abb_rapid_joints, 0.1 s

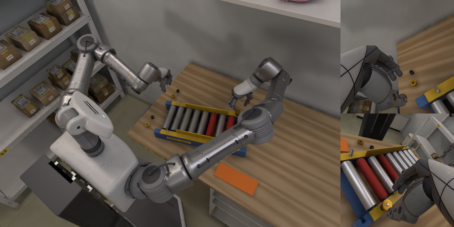R joints 91 50 -107 48 -31 98 52, 666 -262 147, -1 0 -100, -72 69 0, 39, tips 14 23 134, 25 78 135, 7 78 136, -11 43 71. L joints 91 55 -81 136 62 -97 118, 561 109 181, 0 1 -100, -95 -31 0, 39, tips 14 -23 134, 26 -77 135, 7 -78 136, -11 -43 71. Torso joints 634. Base. Camera -41 -505 1103, 41 43 -80, 59 -80 -12
T_ROB_R: MoveAbsJ [91.3,50.2,-107.5,47.9,-31.5,98.0,51.7], vmax, fine, tool0;
T_ROB_R: g_MoveTo 39.4;
T_ROB_R: Set_thumb [14.0,22.7,134.3];
T_ROB_R: Set_index [25.5,78.5,135.4];
T_ROB_R: Set_middle [7.2,78.2,135.8];
T_ROB_R: Set_ring [-10.7,43.4,71.0];
T_ROB_L: MoveAbsJ [90.5,55.0,-81.0,136.2,61.5,-97.1,118.1], vmax, fine, tool0;
T_ROB_L: g_MoveTo 38.6;
T_ROB_L: Set_thumb [14.0,-22.8,133.8];
T_ROB_L: Set_index [26.0,-77.4,135.4];
T_ROB_L: Set_middle [6.9,-77.9,135.5];
T_ROB_L: Set_ring [-10.8,-43.3,71.3];
Set_torso [633.6];
Set_base [0.0,0.0,0.0];

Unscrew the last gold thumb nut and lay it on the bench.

T_ROB_R: MoveAbsJ [90.5,53.5,-106.2,52.8,-29.7,91.2,59.9], vmax, fine, tool0;
T_ROB_R: g_MoveTo 39.5;
T_ROB_R: Set_thumb [14.3,22.5,134.3];
T_ROB_R: Set_index [25.4,78.0,135.4];
T_ROB_R: Set_middle [7.2,77.8,135.8];
T_ROB_R: Set_ring [-10.7,43.2,70.3];
T_ROB_L: Set_thumb [13.7,-23.0,133.8];
T_ROB_L: Set_middle [7.0,-78.1,135.6];
T_ROB_L: Set_ring [-10.8,-43.3,71.4];
